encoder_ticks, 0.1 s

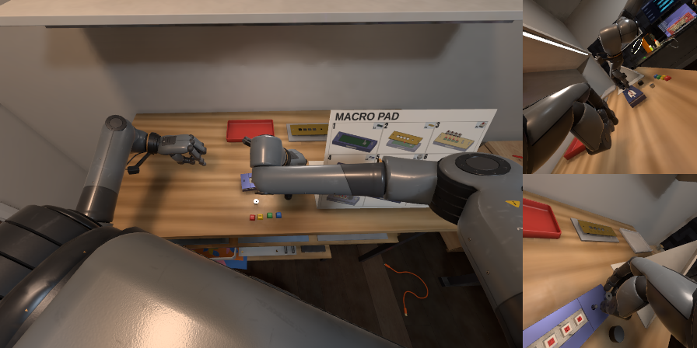R joints 77 17 -95 97 47 -96 135, 497 88 42, 0 0 -100, 85 -53 0, 17, tips 16 30 124, 25 64 125, 6 63 124, -13 40 66. L joints -14 31 29 107 102 -87 -71, 420 359 66, 25 -47 -85, -40 75 -53, 0, tips 23 -44 81, 23 -47 124, 6 -44 75, -13 -41 67. Torso joints 631. Head 22 56. Camera 116 27 594, 52 21 -83, 37 -93 0
2920,2236,970,3155,2579,955,3583,17,16,30,124,25,64,125,6,63,124,-13,40,66,1894,2400,2375,3262,3213,1054,1239,0,23,-44,81,23,-47,124,6,-44,75,-13,-41,67,631,2297,2686

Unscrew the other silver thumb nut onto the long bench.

2911,2222,977,3134,2586,938,3605,17,16,30,124,25,63,125,6,63,124,-13,40,66,1895,2399,2373,3258,3211,1055,1234,0,23,-44,81,24,-46,123,6,-44,75,-13,-41,67,635,2297,2685
